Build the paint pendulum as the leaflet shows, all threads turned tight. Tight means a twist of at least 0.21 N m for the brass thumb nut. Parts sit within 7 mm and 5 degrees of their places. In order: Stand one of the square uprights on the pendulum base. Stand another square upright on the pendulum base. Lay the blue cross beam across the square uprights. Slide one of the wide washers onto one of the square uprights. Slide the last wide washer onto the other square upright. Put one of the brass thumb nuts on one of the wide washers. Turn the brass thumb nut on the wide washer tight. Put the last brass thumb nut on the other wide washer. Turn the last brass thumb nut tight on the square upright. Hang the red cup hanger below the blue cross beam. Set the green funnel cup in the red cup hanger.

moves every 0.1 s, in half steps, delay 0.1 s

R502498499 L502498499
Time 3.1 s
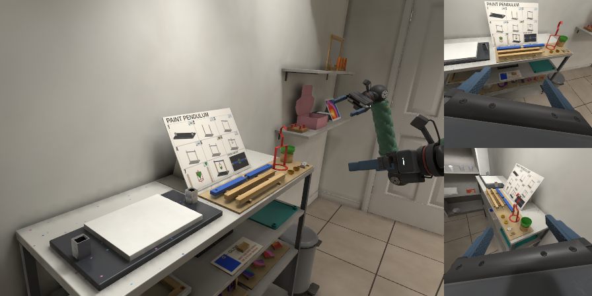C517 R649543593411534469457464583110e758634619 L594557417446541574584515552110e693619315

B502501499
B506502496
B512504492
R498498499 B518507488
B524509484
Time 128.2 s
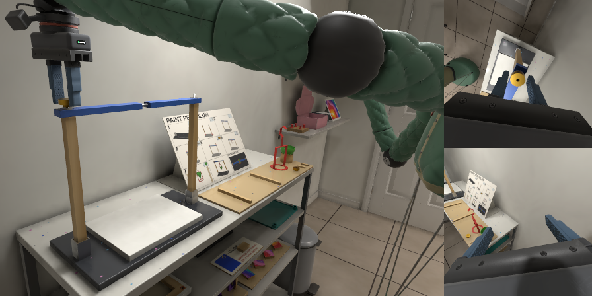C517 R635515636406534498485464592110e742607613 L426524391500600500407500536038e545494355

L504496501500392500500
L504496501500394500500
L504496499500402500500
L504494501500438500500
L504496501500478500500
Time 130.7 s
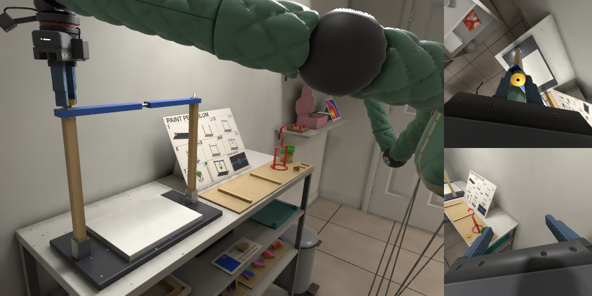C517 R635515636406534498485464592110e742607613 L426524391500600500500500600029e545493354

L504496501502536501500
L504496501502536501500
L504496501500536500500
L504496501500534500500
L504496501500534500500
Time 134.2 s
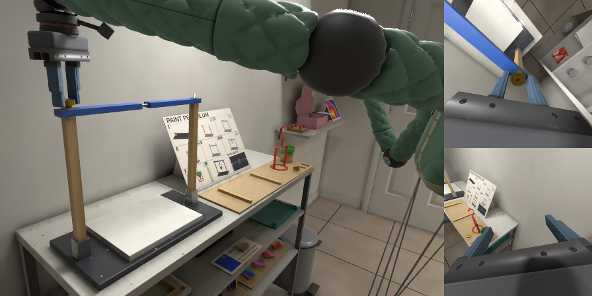C517 R635515636406534498485464592110e742607612 L426524391500600500489500401038e545494354

L504496499500456500500
L504496501500416500500e491494522
L504496501500400500500
L504494501500396500500
L504496501500394500500
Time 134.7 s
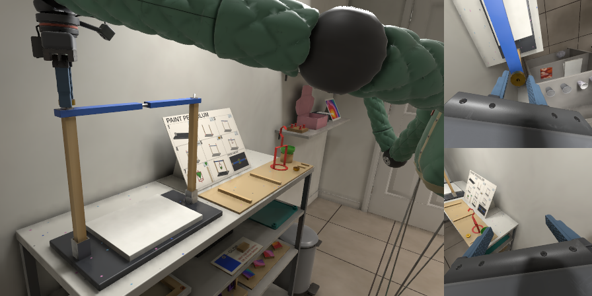C517 R635515636406534498485464592110e742607613 L426524391500600500548500412038e545493354

L504496501500394500500
L504498501500394500500
L504498501500396500500
L504496499500394500500
L504496499500394500500
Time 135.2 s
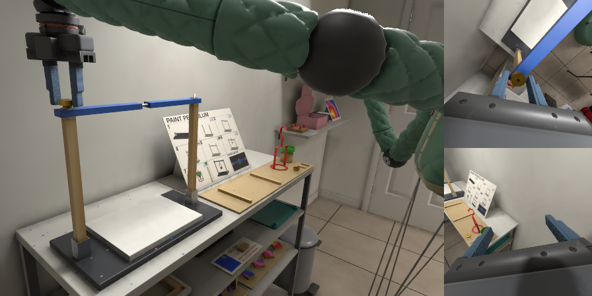C517 R635515636406534498485464592110e742607613 L426524391500600500600500491038e545493354

L506496502500394500500
L504496501498396499500
L504494501498394499500
L504494501499396502500e493496517
L504496501499396502500
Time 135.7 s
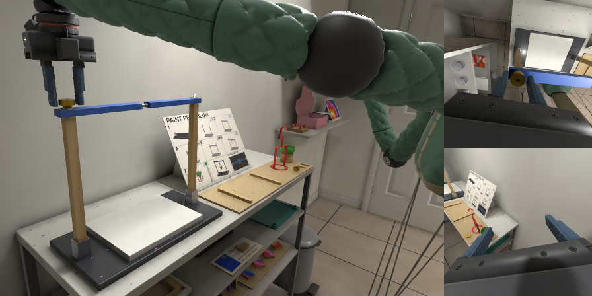C517 R635515636406534498485464592110e742607612 L426524391500600500554500584038e545494354

L504494499500394500500
L504498499500394500500
L504496501500396500500
L504496501500394500500
L504496501500396500500
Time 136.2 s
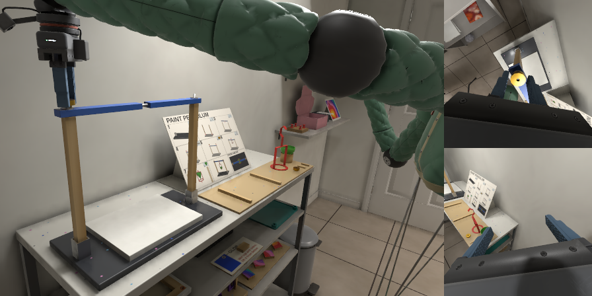C517 R635515636406534498485464592110e742607612 L426524391500600500468500595038e545494354

L504496501500394500500
L504496501500396500500e491496522
L504496499500394500500
L504494499500394500500
L504496501500394500500
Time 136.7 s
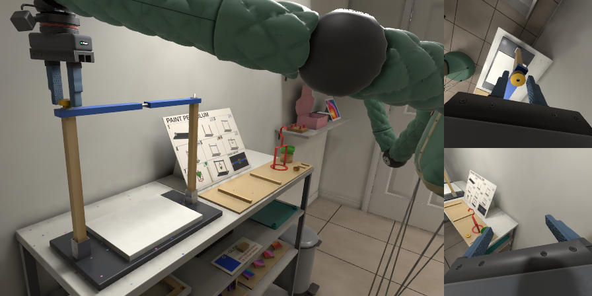C517 R635515636406534498485464592110e742607613 L426524391500600500403500526038e545494354

L504498501500394500500
L504496501500392500500
L504494501500402500500
L504496501500440500500
L504496499500480500500
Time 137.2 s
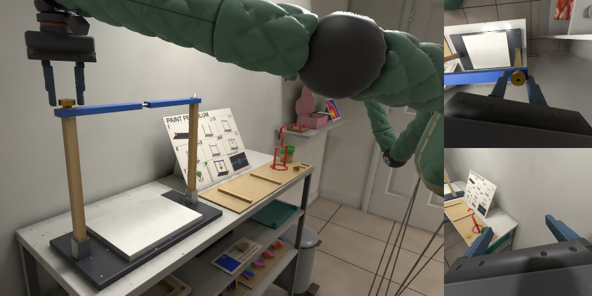C517 R635515636406534498485464592110e742607613 L426524391500600500423500437038e545494354

hold
L504496501500500500478
L504496501
hold
hold
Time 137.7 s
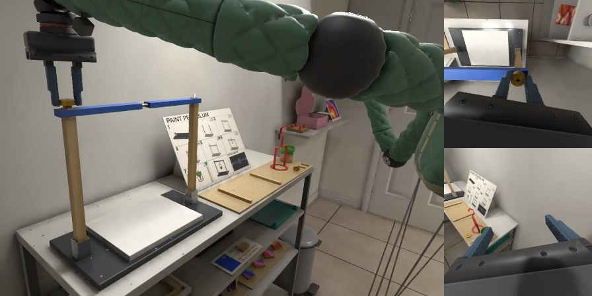C517 R635515636406534498485464592110e742607613 L426524391500600500424500435029e545494354

L504496501500508500500
L504496501500544500500
L504496501500582500500
L504496501500602500500
L504496501500606500500
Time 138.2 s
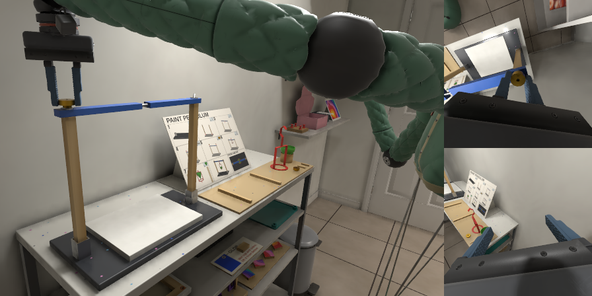C517 R635515636406534498485464592110e742607613 L426524391500600500404500471029e545495354

L504496501499608502500e492496519
L504496501499606502500
L504496499500604500500
L504496501500608500500
L504496501500608500500
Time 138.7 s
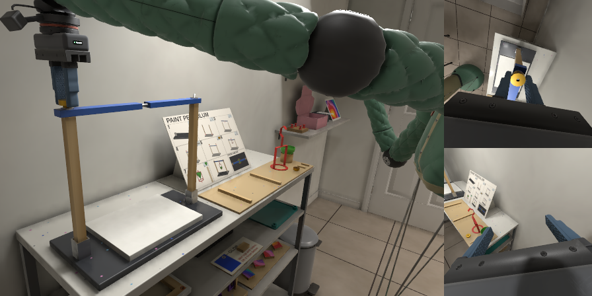C517 R635515636406534498485464592110e742607613 L426524391500600500423500564029e545494355

L504496501500604500500
L504496501502606501500
L504496501502602501500
L504496501500578500500
L504496501500548500500
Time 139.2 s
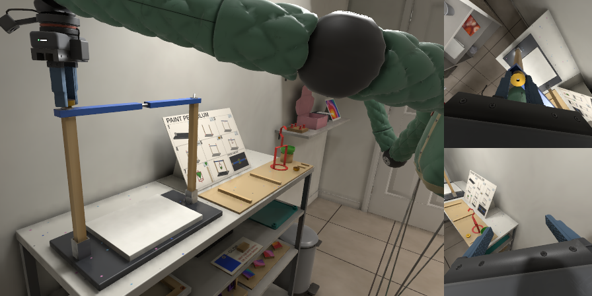C517 R635515636406534498485464592110e742607613 L426524391500600500513500599029e545494355

L504496501502536501500
L504496499502534501500
L504496501500536500500
L504496501500540500500e492494521
L504496501500562500500
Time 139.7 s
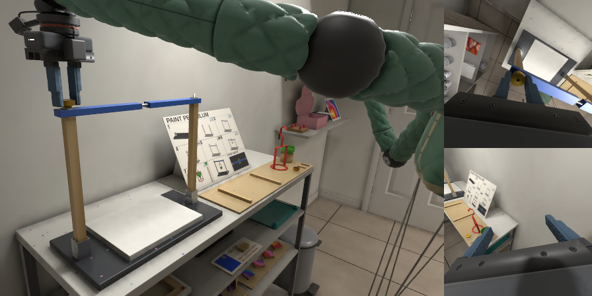C517 R635515636406534498485464592110e742607613 L426524391500600500546500589029e545494354

L504496499502590501500
L504496501500604500500
L504496501500602500500
L504496501500576500500
L504496499500550500500
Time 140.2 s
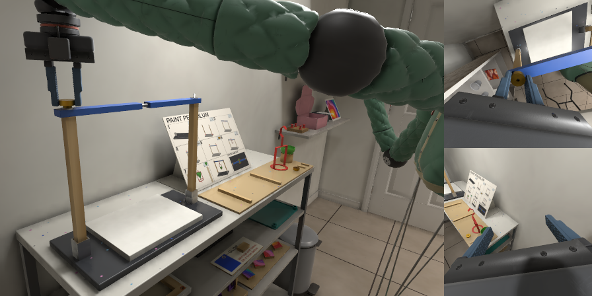C517 R635515636406534498485464592110e742607612 L426524391500600500595500531029e545494354

L504496501500538500500
L504496501500534500500
L504496501500534500500
L504496499500540500500
L504496499500564500500
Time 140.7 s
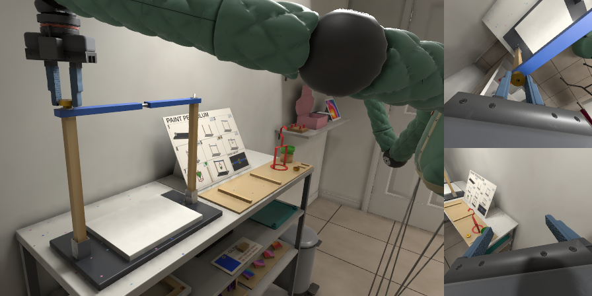C517 R635515636406534498485464592110e742607612 L426524391500600500600500496029e545494354

L504496501500590500500
L504496501500602500500
L504496501500606500500
L504496501500604500500
L504496501500606500500e491494522
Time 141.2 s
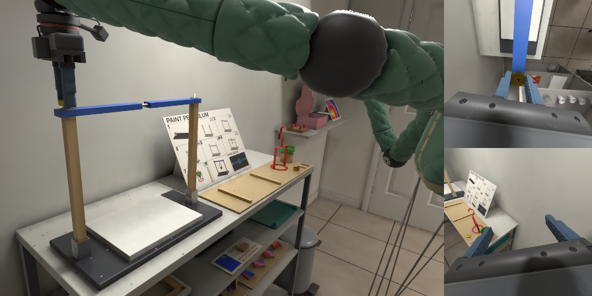C517 R635515636406534498485464592110e742607612 L426524391500600500562500422029e545494354

L504496501500608500500
L504496501500598500500
L504496501500564500500
hold
hold
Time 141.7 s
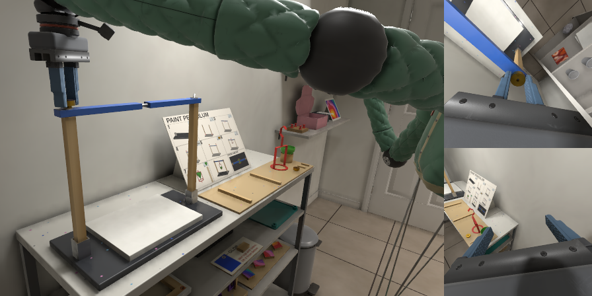C517 R635515636406534498485464592110e742607613 L426525391500600500490500401029e546493354

L504496501500500500500
L504496501500500500510
L504496501500500500509
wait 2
L504496499500492500500
L504496499500456500500
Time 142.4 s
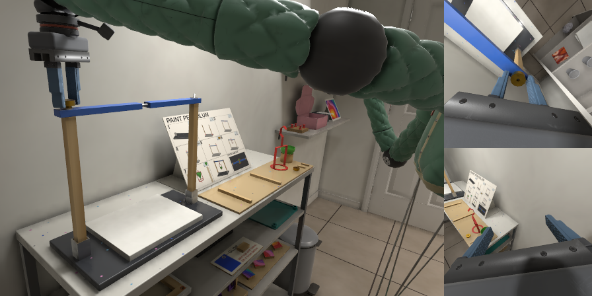C517 R635515636406534498485464592110e742607613 L426525391500600500490500401038e545493354

L504496501500418500500
L504496501500400500500
L504496501500394500500
L504496501500394500500
L504496501500396500500
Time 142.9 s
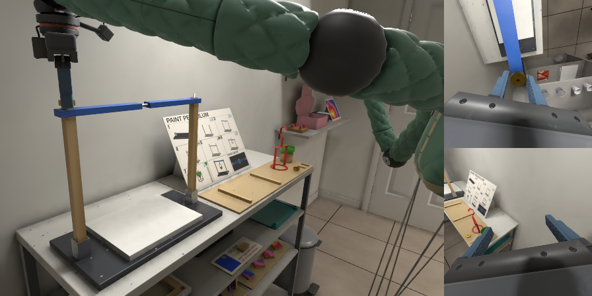C517 R635515636406534498485464592110e742607613 L426525391500600500564500424038e545494354

L504496499500394500500
L504496499500396500500e492496519
L504496501500396500500
L504494501500396500500
L504498501500396500500
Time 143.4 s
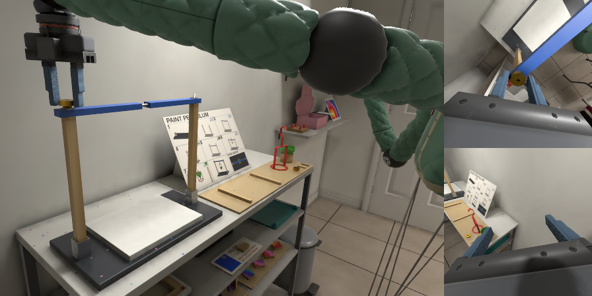C517 R635515636406534498485464592110e742607612 L426524391500600500600500502038e545493354

L504496501500394500500
L504496501500392500500
L504496501498396499500
L504496499498394499500
L504494501499398502500
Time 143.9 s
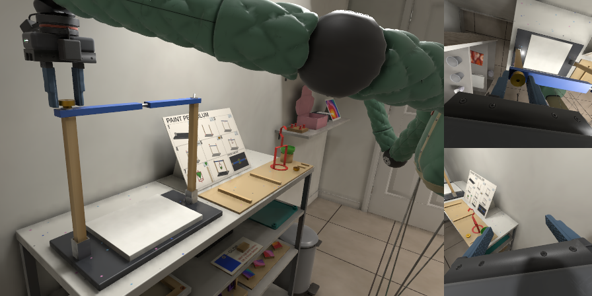C517 R635515636406534498485464592110e742607612 L426525391501600500554500584038e545494354

L504494501499424502500
L504496501500450500500
L504496499500462500500
L504496499500466500500
L504496501500466500500e491494522
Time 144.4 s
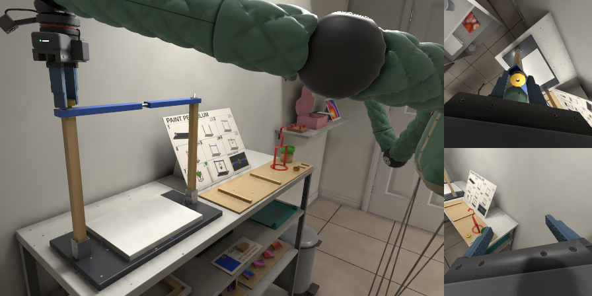C517 R635515636406534498485464592110e742607612 L426524391500600500488500599038e545494354

L504496501500462500500
L504494501500436500500
L504496501500410500500
L504498501500398500500
L504496501500396500500
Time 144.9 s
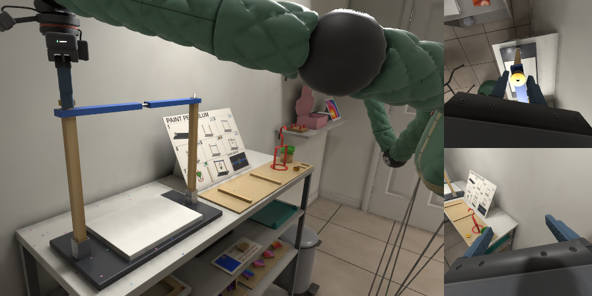C517 R635515636406534498485464592110e742607613 L426524391500600500435500576038e545494354

L504496499500394500500
L504496499500396500500
L504496501500396500500
L504496501500396500500
L504496501500396500500
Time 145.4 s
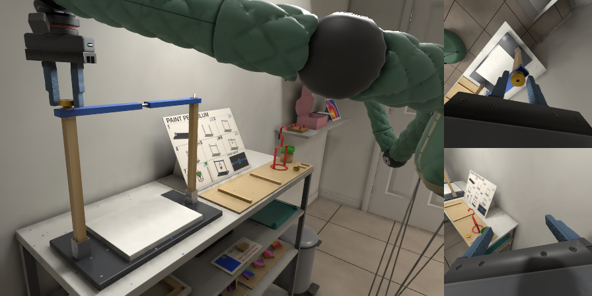C517 R635515636406534498485464592110e742607613 L426525391500600500400500497038e545495354

L504496501500400500500e492496521
L504496501500436500500
hold
hold
L504496501500500500478
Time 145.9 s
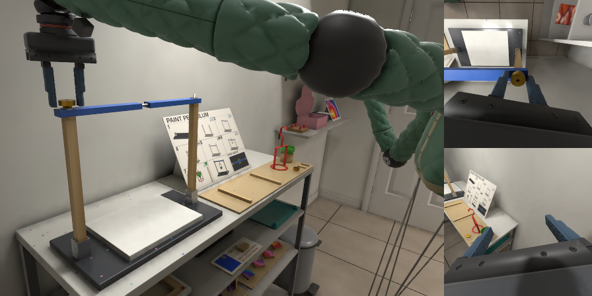C517 R635515636406534498485464592110e742607613 L426525391500600500423500436038e545494354

hold
hold
hold
L504494499500508500500
L504494499500544500500
